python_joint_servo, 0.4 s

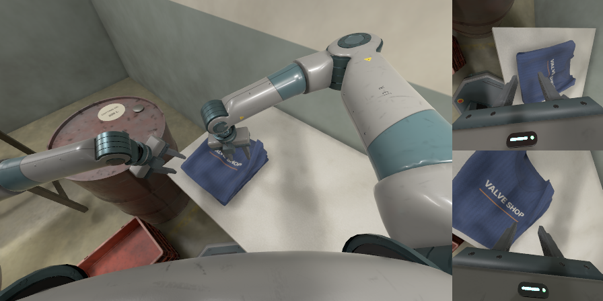R joints 91 16 -110 118 -101 92 -69, 480 -89 1001, 10 -31 -94, -15 -94 30, 59. L joints 53 55 -74 137 51 -69 -54, 475 153 991, 31 -37 -87, 64 -60 48, 56. Torso joints 845. Base. Head -5 55. Camera 128 -5 1559, 57 -5 -82, -9 -100 0
right.servo_j([1.580, 0.279, -1.918, 2.058, -1.762, 1.600, -1.203])
right.gripper.move(0.059)
left.servo_j([0.933, 0.957, -1.297, 2.391, 0.892, -1.205, -0.945])
left.gripper.move(0.056)
torso.move(0.845)
base.move(0.000, 0.000, 0.000)
head.move(-0.089, 0.960)

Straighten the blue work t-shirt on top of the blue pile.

right.servo_j([1.561, 0.437, -1.878, 1.946, -1.733, 1.535, -1.142])
right.gripper.move(0.060)
head.move(-0.091, 0.959)
